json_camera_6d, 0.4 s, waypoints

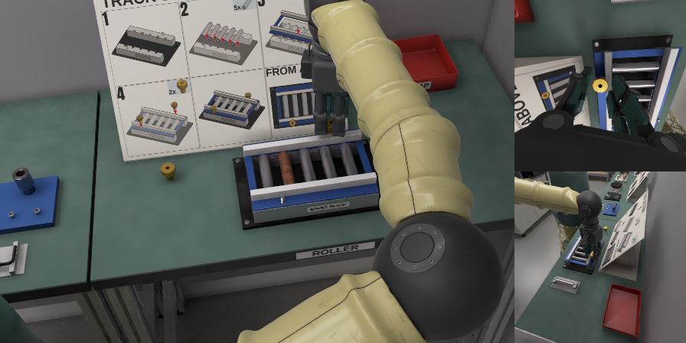R 128 -94 1092, 7 65 76, -21 75 -63, 35. Camera 1700, -7 -66 -74
{"arm": {"position": [0.128, -0.094, 1.092], "rotation": [0.974, 0.115, -0.196, -0.214, 0.750, -0.625], "gripper": 0.035}}

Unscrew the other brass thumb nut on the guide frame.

{"arm": {"position": [0.128, -0.094, 1.092], "rotation": [0.974, 0.115, -0.195, -0.214, 0.750, -0.625], "gripper": 0.000}}
